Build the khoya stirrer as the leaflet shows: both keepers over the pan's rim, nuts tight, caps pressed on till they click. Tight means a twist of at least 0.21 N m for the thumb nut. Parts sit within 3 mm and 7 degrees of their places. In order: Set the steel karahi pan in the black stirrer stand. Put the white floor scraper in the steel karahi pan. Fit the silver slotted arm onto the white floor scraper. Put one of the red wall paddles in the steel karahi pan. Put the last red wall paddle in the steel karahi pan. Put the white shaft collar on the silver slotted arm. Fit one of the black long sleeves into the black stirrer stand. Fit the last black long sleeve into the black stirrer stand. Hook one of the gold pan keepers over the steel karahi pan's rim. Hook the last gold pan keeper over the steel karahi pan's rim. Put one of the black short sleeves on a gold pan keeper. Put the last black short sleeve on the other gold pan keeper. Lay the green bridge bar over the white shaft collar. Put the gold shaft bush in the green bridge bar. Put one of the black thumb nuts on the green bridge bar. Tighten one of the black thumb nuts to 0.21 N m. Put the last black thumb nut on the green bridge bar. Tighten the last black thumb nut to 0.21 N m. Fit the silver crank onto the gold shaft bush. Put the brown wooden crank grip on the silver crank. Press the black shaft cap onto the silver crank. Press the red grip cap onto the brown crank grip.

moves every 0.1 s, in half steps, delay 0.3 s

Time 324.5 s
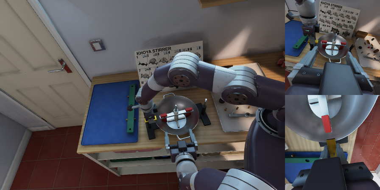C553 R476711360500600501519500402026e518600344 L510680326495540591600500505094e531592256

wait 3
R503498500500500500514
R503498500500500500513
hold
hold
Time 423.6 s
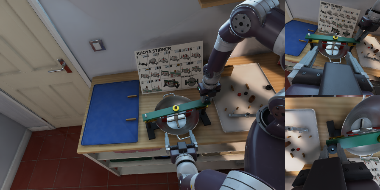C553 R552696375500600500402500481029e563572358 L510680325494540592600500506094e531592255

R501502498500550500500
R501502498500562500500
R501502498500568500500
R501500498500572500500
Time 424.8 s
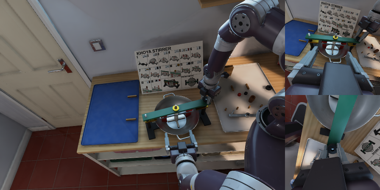C553 R552696375500600500445500584029e563572359 L510680325494540592600500506094e531592255

R501502498500570500500
R501502498500568500500
R501504498500556500500
R501504498500542500500
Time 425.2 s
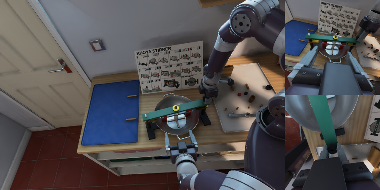C553 R552696375500600500495500600029e563572358 L510680325494540592600500506094e531592255

R501504498500524500500
hold
hold
R501504498500518500500
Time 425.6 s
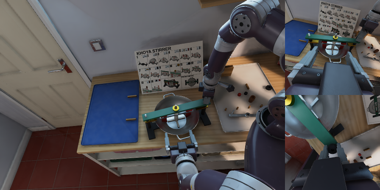C553 R552696375500600500531500595029e563572358 L510680325494540592600500506094e531592255

R501504498500542500500
R500504497500566500500
R500504497500582500500
R500504497500592500500
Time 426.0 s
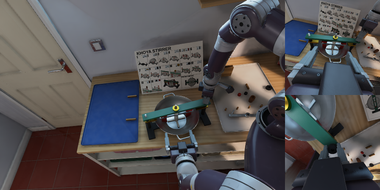C553 R552696375500600500541500591029e563572358 L510680325494540592600500506094e531592255

R501504498500594500500
R501504498500594500500
R501504498500594500500
R500504497502594501500
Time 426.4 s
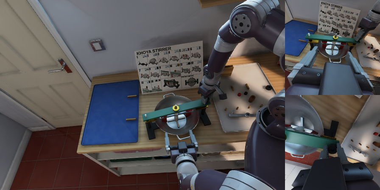C553 R552696375500600500586500550029e563572358 L510680325494540592600500506094e531592255

R500504497500594500500
R500504497499594502500
R501504498500596503500
R501504498500596500500
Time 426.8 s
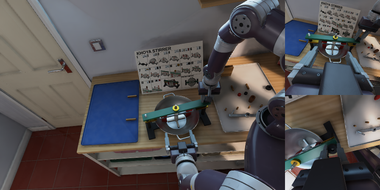C553 R552696375500600501599500484029e563572358 L510680325494540592600500506094e531592255

R501504498500594500500
R501504498500594500500
R501504498500594500500
R501504498500594500500
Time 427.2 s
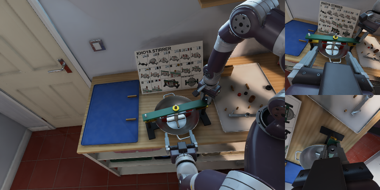C553 R552696375500600500565500424029e563572358 L510680325494540592600500506094e531592255

R501504498500594500500
R501504498500594500500
R501504498500592500500
R501504498500576500500
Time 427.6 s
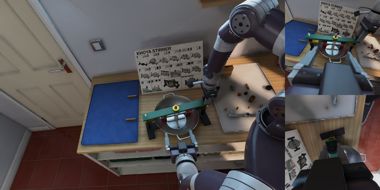C553 R552696375500600500501500400029e563572358 L510680325494540592600500506094e531592255

R501504498500554500500
R501504498500530500500
hold
hold
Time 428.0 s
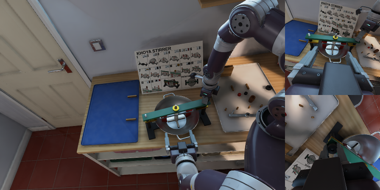C553 R552696375500600500444500417029e563572359 L510680325494540592600500506094e531592255

hold
R501504498500500500514
R501504498500500500513
hold
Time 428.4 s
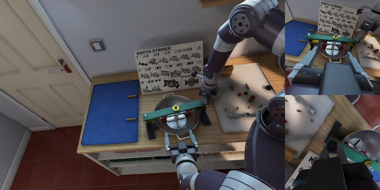C553 R552696375500600500437500422029e563572359 L510680325494540592600500506094e531592255

hold
hold
hold
hold
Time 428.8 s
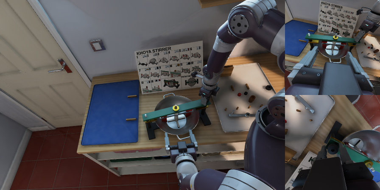C553 R552697376500600500437500422042e563573359 L510680325494540592600500506094e531592255

R501498496502480501500
R502498497502454501500
R501498498500430500500
R501498498500410500500
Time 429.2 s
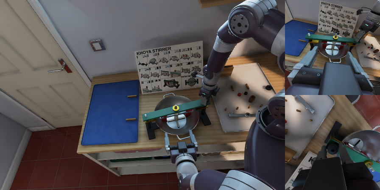C553 R552697375500600500439500421042e563573359 L510680325494540592600500506094e531592255

R502498497500402500500
R502498497500400500500
R501498496500400500500
R501498496500400500500
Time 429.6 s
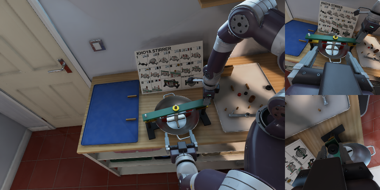C553 R552697375500600500490500400042e563572359 L510680325494540592600500506094e531592255

R502496497500400500500
R502496497500400500500
R500498497500398500500
R500498497500398500500
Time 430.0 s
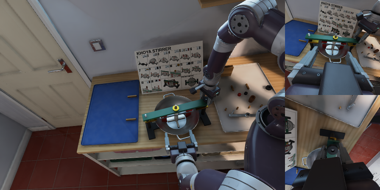C553 R552697375500600500560500420042e563572359 L510680325494540592600500506094e531592255

R501498498500398500500
R501498498500400500500
R500498497500400500500
R500498497500400500500
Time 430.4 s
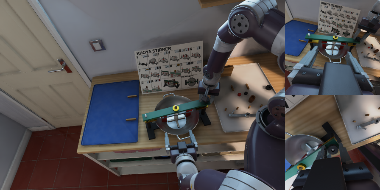C553 R552697375500600500599500483042e563572359 L510680325494540592600500506094e531592255

R502498497500400500500
R504498498502400501500
R502496497502400501500
R501496498501400498500
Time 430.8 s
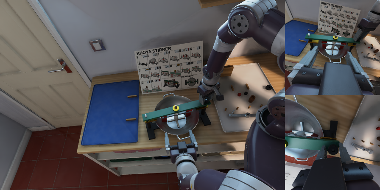C553 R552697375500600500584500555042e562572359 L510680325494540592600500506094e531592255

R501498498501400498500
R501500498500400500500
R502498497500400500500
R502498497500400500500
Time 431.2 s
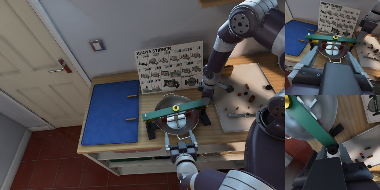C553 R552697375500600500524500597042e563572359 L510680325494540592600500506094e531592255

R501498498500398500500
R501498498500400500500
R502498497502400501500
R502498497502400501500
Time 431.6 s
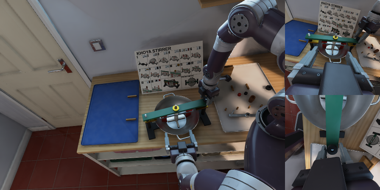C553 R552697375500600500452500587042e563572359 L510680325494540592600500506094e531592255

R502498497500398500500
R501496496500404500500
R500496497500422500500
R500498497502442501500
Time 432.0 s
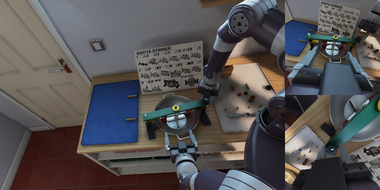C553 R552697375500600500405500531042e563572359 L510680325494540592600500506094e531592255

R502498497502468501500
R502498497
hold
hold
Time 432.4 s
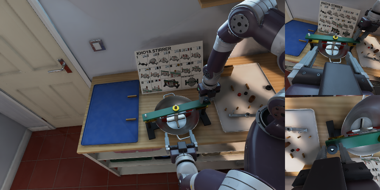C553 R552697375500600500402500479042e563572359 L510680325494540592600500506094e531592255

R501498498500500500493
hold
R502498497500502500493
hold
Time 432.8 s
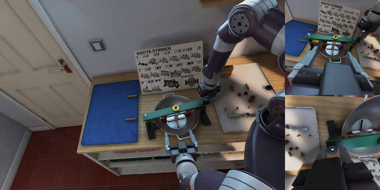C553 R552697375500600500403500477040e563572359 L510680325494540592600500506094e531592255

R501498496500500500493
hold
hold
hold
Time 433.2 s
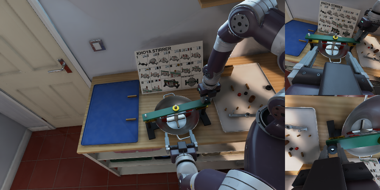C553 R552697375500600500403500478030e563572359 L510680325494540592600500506094e531592255

R501498496500518500500
R501498496500540500500
R501498496500562500500
R501498496500580500500
R501498496500588500500
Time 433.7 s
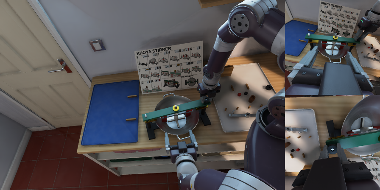C553 R552697375500600500401500486029e563572359 L510680325494540592600500506094e531592255

R501498496500588500500
R500498497500590500500
R500496497500590500500
R500498497500590500500
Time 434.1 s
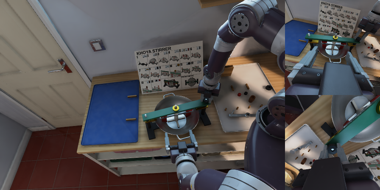C553 R552697375500600500410500543029e563572359 L510680325494540592600500506094e531592255

R500498497500590500500
R500498497500590500500
R500496497500590500500
R500496497499590502500
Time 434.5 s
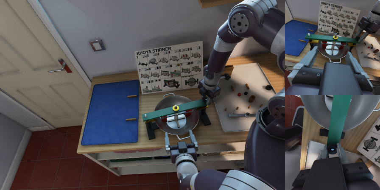C553 R552697375500600500455500589029e562572359 L510680325494540592600500506094e531592255

R500496497499590502500
R500496497500588500500
R498496499500588500500
R498498499500590500500
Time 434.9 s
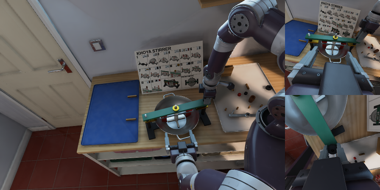C553 R552697375500600500520500598029e563572359 L510680325494540592600500506094e531592255

R498498499500588500500
R498498499502588501500
R498498499502588501500
R500498500500590500500
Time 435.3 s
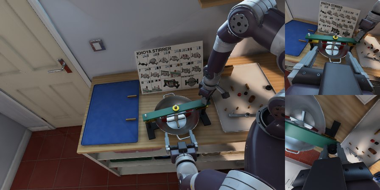C553 R552697375500600500576500565029e562572359 L510680325494540592600500506094e531592255

R500498500502590501500
R500498500502590501500
R500498500502588501500
R501498498502588501500
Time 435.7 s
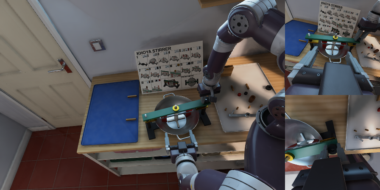C553 R552697375500600500600500505029e562572359 L510680325494540592600500506094e531592255

R501498498500588500500
R501498498500588500500
R501498498502588501500
R501498498502588501500
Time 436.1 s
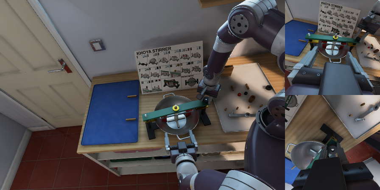C553 R552697375500600500582500442029e562572359 L510680325494540592600500506094e531592255

R501498498500588500500
R501498498500588500500
R501498498502588501500
R502498497502588501500
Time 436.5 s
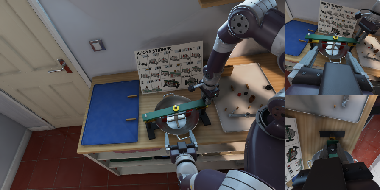C553 R552697375500600500529500404029e562572359 L510680325494540592600500506094e531592255

R502498497500586500500
R502498497500570500500
R502498497500552500500
R502498497500528500500
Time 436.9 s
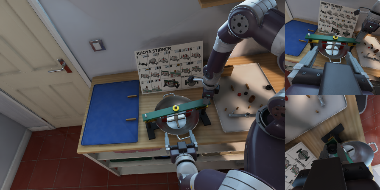C553 R552697375500600500465500406029e563572359 L510680325494540592600500506094e531592255

hold
hold
hold
hold
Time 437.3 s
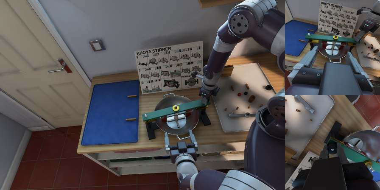C553 R552697375500600500437500422029e563572359 L510680325494540592600500506094e531592255

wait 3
R502498494500500500514
R502498494500500500511
R502498497
R501498498
hold
hold
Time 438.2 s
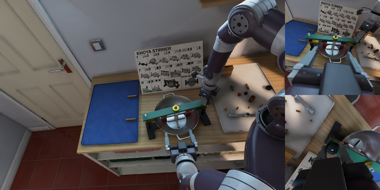C553 R552697375500600500437500422040e563572359 L510680325494540592600500506094e531592255

hold
R501498498500478500500
R502496497500454500500
R502496497502430501500
R502498497502412501500
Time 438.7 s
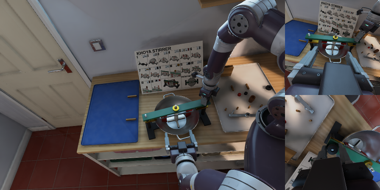C553 R552697375500600500439500421040e563573359 L510680325494540592600500506094e531592255

R502498497500402500500
R500496497500400500500
R500496497500398500500
R502498497500400500500
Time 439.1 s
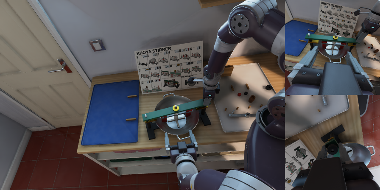C553 R552697375500600500490500401040e563572359 L510680325494540592600500506094e531592255

R502498497500400500500
R501498498500400500500
R501498498500400500500
R501498498500400500500
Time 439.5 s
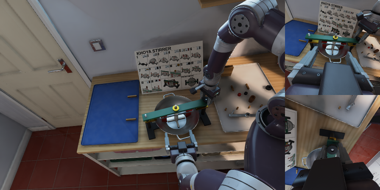C553 R552697375500600500561500420040e563572359 L510680325494540592600500506094e531592255

R500498497502400501500
R500498497500400500500
R502498497500400500500
R502498497500400500500
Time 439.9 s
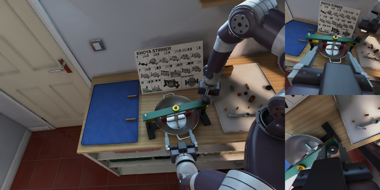C553 R552697375500600500599500483040e563572359 L510680325494540592600500506094e531592255

R502498497500398500500
R502496497500398500500
R501496498500400500500
R501498498502402501500
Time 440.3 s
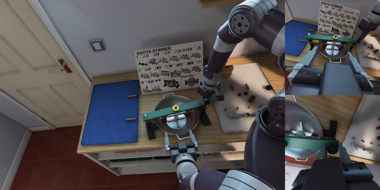C553 R552697375500600500584500554040e563572359 L510680325494540592600500506094e531592255

R500498497502400501500
R501498496501398498500
R502498497501400498500
R501498498500400500500
